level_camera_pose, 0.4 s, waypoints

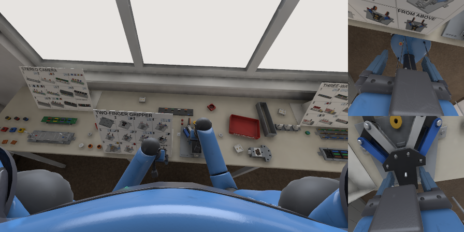R 137 820 307, 0 100 0, 100 0 -7, 70. L -92 775 187, 0 100 0, 100 0 -7, 94. Base. Camera 886, 0 86 51, 100 0 0
R534705327500600500600500493070 L477694297500600500600500493094 B500500500

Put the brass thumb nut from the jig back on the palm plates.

R534702327500600500600500495034
